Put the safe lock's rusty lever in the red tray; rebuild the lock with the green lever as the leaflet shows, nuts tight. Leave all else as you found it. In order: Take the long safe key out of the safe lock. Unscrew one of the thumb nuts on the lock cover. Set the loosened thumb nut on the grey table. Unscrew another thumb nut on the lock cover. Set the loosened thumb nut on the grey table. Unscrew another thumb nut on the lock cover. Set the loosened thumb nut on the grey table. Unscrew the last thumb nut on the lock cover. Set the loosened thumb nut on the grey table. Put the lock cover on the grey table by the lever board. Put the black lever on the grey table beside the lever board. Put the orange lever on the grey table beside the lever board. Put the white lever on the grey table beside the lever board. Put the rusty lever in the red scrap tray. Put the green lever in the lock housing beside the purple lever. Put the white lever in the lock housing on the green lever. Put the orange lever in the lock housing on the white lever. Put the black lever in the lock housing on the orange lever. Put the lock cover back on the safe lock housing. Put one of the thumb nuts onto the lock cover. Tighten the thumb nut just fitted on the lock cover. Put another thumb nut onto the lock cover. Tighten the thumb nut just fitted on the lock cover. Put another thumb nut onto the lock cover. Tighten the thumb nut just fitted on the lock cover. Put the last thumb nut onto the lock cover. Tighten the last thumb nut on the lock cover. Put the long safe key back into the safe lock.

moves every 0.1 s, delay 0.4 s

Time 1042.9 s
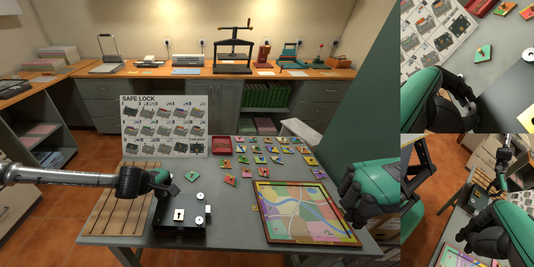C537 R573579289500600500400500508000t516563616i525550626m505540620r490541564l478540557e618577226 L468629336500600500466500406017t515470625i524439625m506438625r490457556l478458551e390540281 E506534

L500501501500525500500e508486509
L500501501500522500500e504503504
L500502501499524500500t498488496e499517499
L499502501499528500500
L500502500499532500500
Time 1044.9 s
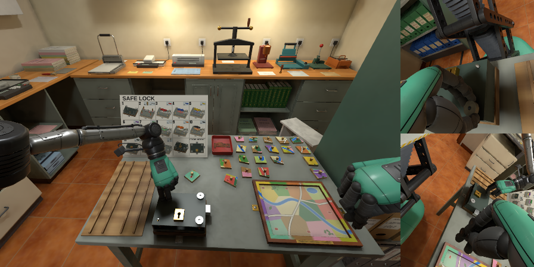C537 R573579289500600500400500508000t516563616i525550626m505540620r490541564l478540557e618577226 L468629336501600501465499594017t516469624i523438625m506438625r490457556l478458551e418548301 E506534

L502501500500534501500e517497505
L501501500499527501500e512497504
L501501500499518501500t499494498i500503499m500504498
L501501499500509501500t500499500i500501500m500501500
Lt500501500i500499500m500499500
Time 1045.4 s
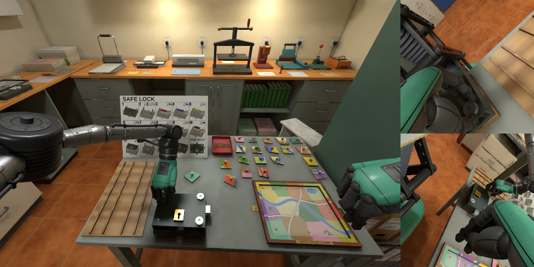C537 R573579289500600500400500508000t516563616i525550626m505540620r490541564l478540557e617577226 L468630336501600501531498595017t514469624i523438625m506437625r490457556l478458551e428546305 E506534

L501501499t500502500i500498500m500499500
Lt500502500i500498500m500498500
Lt500502500i500497500m500498500
Lt500506500i500493500m500494500r500501502l500501502
Rt500491503i498500499m501507503l501500501 Lr500502506l500501504
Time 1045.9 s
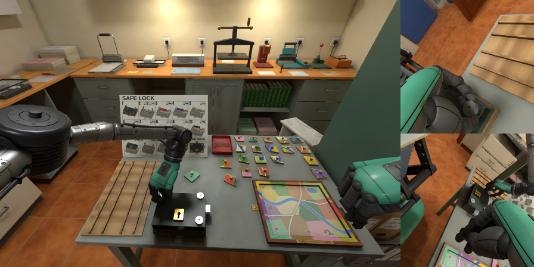C537 R573579289500600500400500508000t516563616i525550626m505540620r490541564l478540557e618577226 L468629336501600501551499586019t514471624i524437625m506435625r490457556l478458551e430545305 E506534

Rt500497501i499498499m501505502l501500500 Lt501504500r500501503l501503504
Rt500499500i499497498m501504502r500500499 Lr500501506l501502505
Rt501502499i499497498m500503502r499500498l500500498 Lr500501505l501501504
Rt500501500i499498499m500504503l500500498
Rr500500498l500500498 Ll500500502
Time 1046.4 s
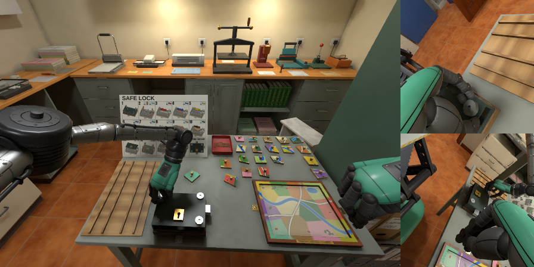C537 R573579289500600500400500508000t516553621i523548625m505542621r490541564l479540558e618577226 L468630335501600501551499586032t514477624i524430625m506429625r490459560l478459554e430545305 E506534

Ri499498499 Lr500500501
Rt501500500i499499499m501505503
hold
hold
Rt501502499i499498499
hold
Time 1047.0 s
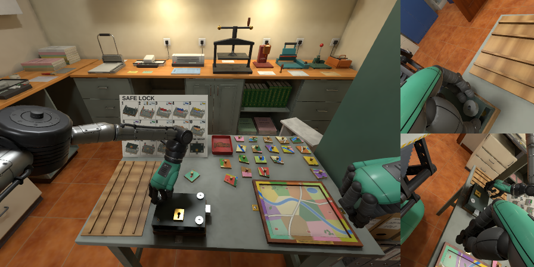C537 R573579289500600500400500508000t515552621i523547625m505541620r490541561l479540555e618577226 L468630335501600501551499586034t515477624i524429625m506429625r490460566l479461560e430545305 E506534

Rm500504503
Rt501503499i499497499r500501499
Rt501504499l500501499
Rt502505498i499497498
Rt501502499i500497498
Rt501500500i500498499m501505504
Rt501502499i499498499m501505503
Rt501497501i500501500m501507504r500500501l500499501
Rr500499502l500499502
Rt501501500i500499499m501506503
Rt501500500r499500500l501500500
Rm501506504
Rt501498501i499500500m501506504
Rt501499500
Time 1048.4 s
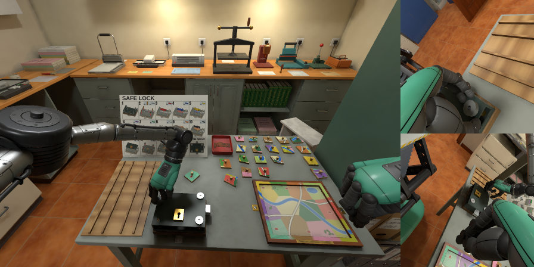C537 R573579289500600500400500508000t515552621i523547624m505541620r490541561l479540556e618577226 L468630335501600501551499586034t515477624i524429625m506429625r490460566l479461560e430545305 E506534

Rt501500500i499499499
Rt501503499i499497498m500504503
Rt501505498r500500499l500500499
hold
Rt502504499
Rt502505498
Rt502504499r500501499
Rt502502499i500498499m501505503
hold
Rt501499500i500500499m501507504r500500501
Rt501496501i500502500m501508504r500499502l500500501
Rt501497501i500501500m501507504r500499502l500500502
Rt501502499i499499499m501505503
Rt501505498i499497498m500504503r500500499l501500500
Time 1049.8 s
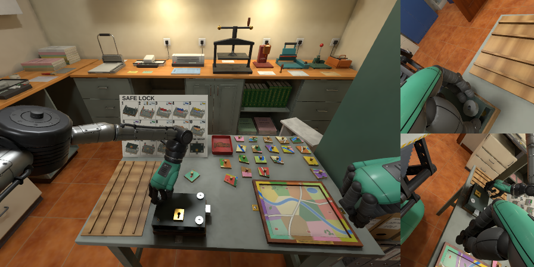C537 R573579289500600500400500508000t515552621i523547624m505541619r490541561l478540555e618577226 L468630335501600501551499586034t515477624i524429625m506429625r490460566l479461560e430545305 E506534

Rl501500498
Rt502506498r500501498
Rt502504499i499498499l500501499
Rt502503499i499499499m501505503
Rt501501500i500500499m501506504
Rt502503499i500499499m501505503
Rt501502499
Rt501498501i500501500m501507505r500499501l500499501
Rt501497501r500499502l501499502 L500500500500494500500
Rt501498501r500499502 L500500500500485500500
Rt501497501i500501500r500500502 L500500500500472500500
Rt501498501m501507504l500500501 L500500500500460500500e484505495
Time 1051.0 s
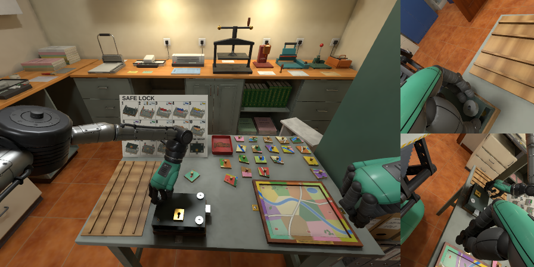C537 R573579289500600500400500508000t515552621i523546624m505541620r490542560l478541554e618577226 L468630335501600501551499586034t515477624i524429625m506429625r490460566l479461560e430545305 E506534

L499500500500454499500e477503492
Rt501497501i500502500m501507504 L499499500500452499500e471502490
L499499499500451499500e466501487
Rt501499500i500501500r500500501 L500500499500451499500e463501484
Rt501501500i500500499m500505503r499500500 L500499500500451499500e461498480
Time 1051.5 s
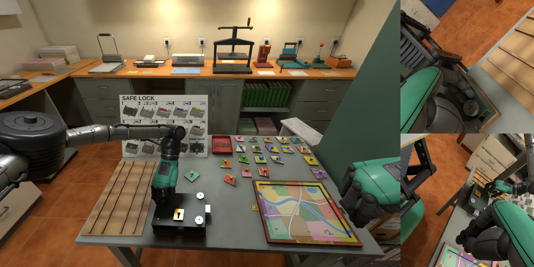C537 R573579289500600500400500508000t515551622i523546624m505541620r490541563l479540557e617577225 L469630336500600501507499600034t515477624i524429625m506429625r490460566l479461560e424548303 E506534

Rr500500499l500500499 L500500500500452499500e461497478
L500499500500452499500e462495475
Rt501499500i500501500m501505503 L499499500500451499500e465493474
Rt501497501i500502501m501505503l501500500 L499499500501451499500e469489474
Rt501498501m501504502r500500501l501500501 L500500499501452499500e475487477
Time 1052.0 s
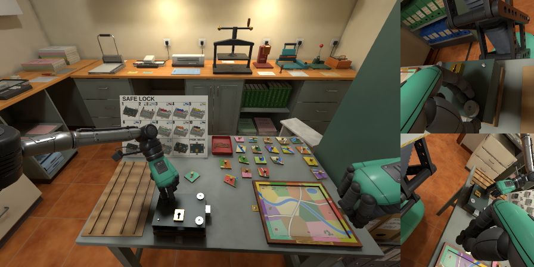C537 R573579289500600500400500508000t515551622i523546624m505542621r490541563l479540557e618578226 L468630336499600500427499568034t515477624i524429625m506429625r490460566l479461560e406547295 E506534

Rt501500500i500501500m500503501 L501499499501459499500
Rt500497501i499501500m501504502 L501499499501469499500
Rt500501499i499499499m500501500 L501500499500474500500
Rt500503499i499498499m500501500r500500499l500500499 L501500500500475500500
Rt501505498m500499500r500500498 L501500499500476500500e496496496
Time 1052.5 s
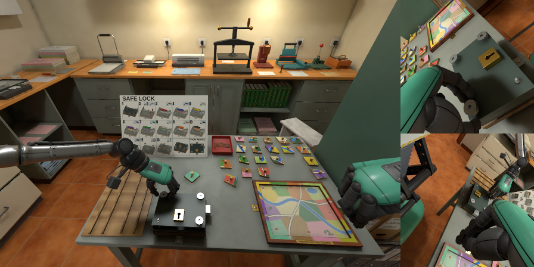C537 R573579289500600500400500508000t516550622i524548625m506545623r490541563l479540557e618577225 L468630337499600500401499487033t515477624i524429625m506429625r490460566l479461560e392542283 E506534

Rt501507497i499497498m500499499l500500498 L501500499500476500500e492511490
Rt501505498i499498499m500499500r500501498l500501498 L500500500500476500500e490521487
Rt501499500i500502500m501503501l500500499 L499499500500474500500e492523488
Rt501503499i500499499m500501501 L498502500500467500500e496525491
Rt501500500i499500500m501503502 L499499502501459500500
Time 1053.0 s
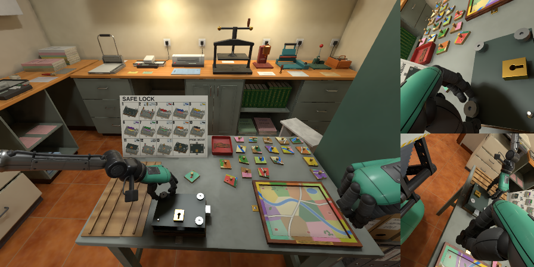C537 R573579289500600499400500508000t515550622i523547624m505545623r490541562l479540556e617577225 L468630336499600500417499444034t515478624i524429625m506429625r490460566l479461560e389539280 E506534

Rt501501500 L500499502501454500500
Rt501500500i500501500r500499501l501500501 L501500501501452500500
Rt501504499i499498499m500501501 L501500500500451500500e524517523
Rt500502499i500499499m500502501l500501500 L501500500500451501500e530516527
Rt500499500i500501500m500503501l500501500 L500500500500451501500e534517526
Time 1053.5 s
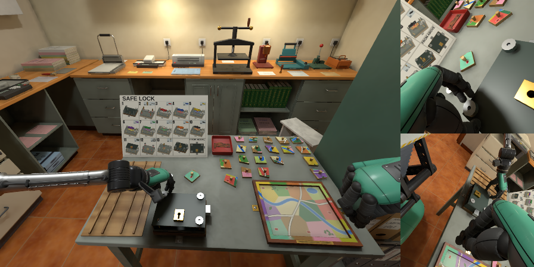C537 R573579289500600500400500508000t515551622i523546624m506544622r490542560l478540555e618577225 L467630336500600500463500407034t515478624i524429625m506429625r490460566l479461560e389551278 E506534

Rt500498500r500500501l500500501 L501500499499452501500t500499500i500501500m500501500e536514525
Rt501501500i500500499m500502501 L501499499499461501500t500496500i500502500e531510520
Rt501506498i499498499m501500500r499500500l500499500 L500498499499473501500t500499500i500501500e522507512
Rr500501499l500500499 L500499499499485501500
Rt500501500i500500499m500502501
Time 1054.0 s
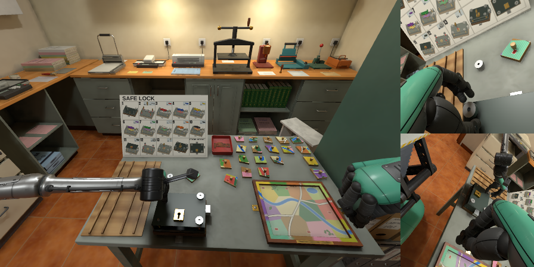C537 R573579289500600500400500508000t515551622i523546624m505545622r490541561l479541555e617577225 L468630335501600501549500413034t515478624i524429625m506429625r490460566l479461560e403559289 E506534

Rt500499501i500501500
Rt500498501m500503502r500499501l500500501 Lt500499500i500502500m500501500
L500500500500500500500t500495500i500505500m500505500
Rr500499502 Li500505500
Rl500500501 Lt500495500i500505500m500505500
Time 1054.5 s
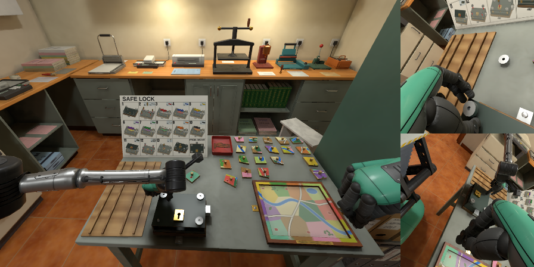C537 R573579289500600500400500508000t516551622i523547624m506545622r490542561l479540555e617577225 L468630335501600500576500435031t515476624i524430625m506430625r490460566l479461560e409561293 E506534

Rt500497501 Lt500496500i500505500m500505500
Lt500499500i500505500m500505500
Rt500498500 Li500501500m500501500
Lt500495499i499502499m500501499l500500499
Rt501500500i500500499m500502501 Lt501490497i499504498m500503498r500500497l500500498
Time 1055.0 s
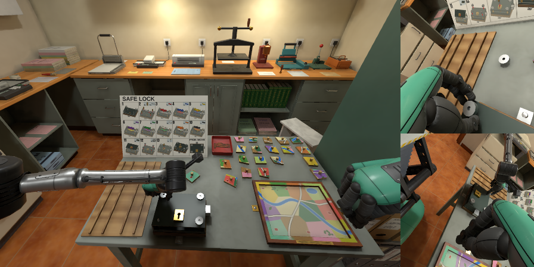C537 R573579289500600500400500508000t515551622i523547624m506545623r490540563l479540557e617577225 L468630335500600500576500435021t515471624i524436625m506435625r490460566l479461560e409561293 E506534

Rt501504499i499498499m500501500r500501499l500500499 Lt501487496i499505498m500505498l501500497
Rr500501498 Lt500492498i499504499m500503499r500500497
Rt501502499i500500499l500500498 Lr500500497l501499497
L500499500500502500500
L499499500500508500500r500500497l500500498
Rt501503499 L499500501500516500500i500504499r500500497l500500498
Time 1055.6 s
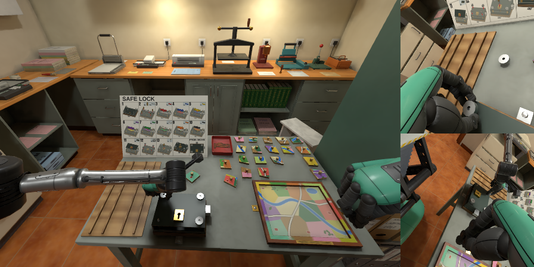C537 R573579289500600500400500508000t515551622i523546624m505545622r490541562l478540556e617577225 L468630335500600500576500435018t515470624i524438625m506437625r490460563l479461557e409561293 E506534

Ri499499499r500500499 L499500501500526500500
L500500500500533500500t500491498m500503499r500499498l500499498
L499500500500536500500t500490497m500504498r500499498e475485485
Rt501505498i499498499m501500500 L499500500501537500500t501489497i499504499e475484483
L499500500501537500500r500499498l500499499e476486482
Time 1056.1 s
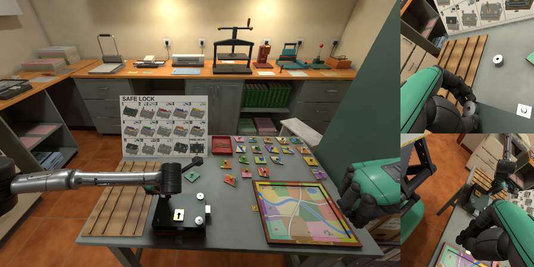C537 R573579289500600500400500508000t515551622i523546624m505545622r490541561l478540555e617577226 L468630336500600500559500420018t515471624i524439625m506437625r490460559l479460553e404559291 E506534

L499500500500536500500t500489497e478487481
Rt500503499i500498499 L499500501500536499500r500499499e481488482
Rm500501500 L499500501500537499500
Rt499500500i500500499m500502501 L499500500500537500500
Rt499496501i500502500m500503502r500500501l501500501 L499500500500537500500
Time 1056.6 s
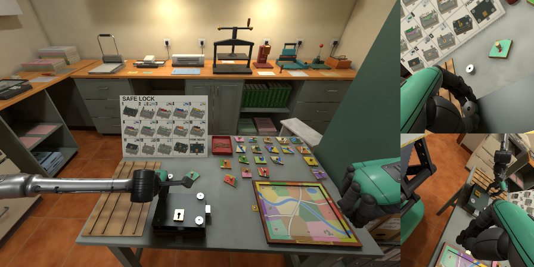C537 R573579289500600500400500508000t516551622i523547624m506545623r490541560l478540555e617577226 L468630336499600500498500400017t516470624i524439625m506437625r490458556l479459551e392552282 E506534

Rt500497501r500499502l501500502 L499501500500537499500
Rt500501500i499500500m500502501 L499500500500536499500e502479506
Rt500502499i499499499m500501500r500500501 L499500501500532500500
Rt500503499r500501499l500500499 L499500502500528500500
Rt501505498i499497499m500499500 L500500502500528500500e504505505
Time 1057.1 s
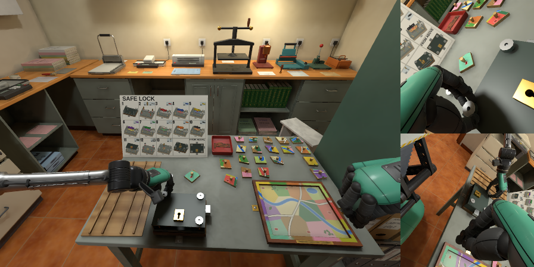C537 R573579289500600500400500508000t516550622i523547624m506545623r490541561l479540556e617577226 L468630335499600500436500423017t516470624i524438625m507437625r490458556l479459551e387546277 E506534

Rt501506497i499497498r499500498l500500498 L500499502500530500500e504516503
Rt501505498 L500499502499533500500
Rt501504498i500498499m501500500r500500499 L500499502499535499500
Rt501510496i499495498m500498498r500501499 L501500502500536499500t498490497i499506498r499499499
Rt501509496i499495498r500501499l500501499 L501499501500537499500
